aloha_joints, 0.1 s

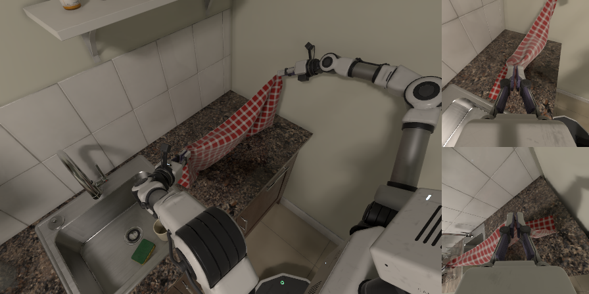R joints 163 49 80 -18 -23 6, 670 -581 1267, 86 7 -50, -26 -79 -56, 3. L joints 141 -9 88 96 -60 57, 677 -9 1211, 36 -87 -35, -92 -38 -1, 3. Torso joints 675. Camera 232 248 1835, 46 -45 -76, -72 -69 -3
[2.462, -0.162, 1.543, 1.669, -1.047, 0.994, 0.03, 2.845, 0.850, 1.394, -0.310, -0.398, 0.111, 0.03, 0.675]

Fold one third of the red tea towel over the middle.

[2.437, -0.154, 1.626, 1.602, -1.130, 0.885, 0.00, 2.888, 0.856, 1.472, -0.746, -0.577, 0.465, 0.06, 0.675]
